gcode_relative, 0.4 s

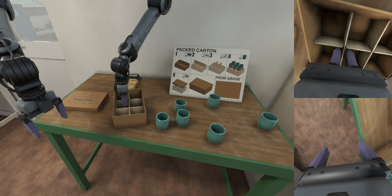R 228 -199 132, 0 0 -100, -73 69 0, 94. L 66 98 46, 0 -1 -100, 98 -20 0, 20. Base. Camera 679 31 484, -78 25 -57, 32 95 -2

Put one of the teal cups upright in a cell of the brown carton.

T2 G91 G1 X-0.4 Y0.1 Z6.0
